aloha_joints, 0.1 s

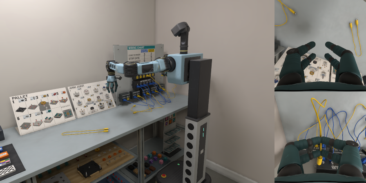R joints 69 63 -62 105 83 -101 -58, 465 -303 264, 0 0 -100, -13 99 0, 0, tips 19 -4 110, 19 7 110, -19 6 110, -19 -6 110. L joints 70 83 -68 98 87 -92 -50, 436 453 251, 1 0 -100, -42 91 0, 24, tips 18 20 131, 19 -20 131, -19 -20 131, -19 20 131. Torso joints 831. Base. Camera -796 1304 626, 71 -66 -25, -68 -73 -2
[1.225, 1.441, -1.187, 1.717, 1.526, -1.608, -0.866, 0.21, 0.018, 0.020, 0.131, 0.019, -0.020, 0.131, -0.019, -0.020, 0.131, -0.019, 0.020, 0.131, 1.210, 1.100, -1.090, 1.834, 1.447, -1.760, -1.018, 0.00, 0.019, -0.004, 0.110, 0.019, 0.007, 0.110, -0.019, 0.006, 0.110, -0.019, -0.006, 0.110, 0.831, 0.000, 0.000, 0.000]

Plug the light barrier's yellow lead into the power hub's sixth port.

[1.227, 1.444, -1.186, 1.720, 1.528, -1.610, -0.866, 0.22, 0.019, 0.020, 0.131, 0.019, -0.021, 0.131, -0.019, -0.021, 0.130, -0.019, 0.021, 0.131, 1.271, 0.924, -1.112, 1.674, 1.394, -1.793, -0.899, 0.00, 0.019, 0.005, 0.103, 0.019, -0.006, 0.100, -0.019, -0.006, 0.101, -0.019, 0.006, 0.100, 0.831, 0.000, 0.000, 0.000]
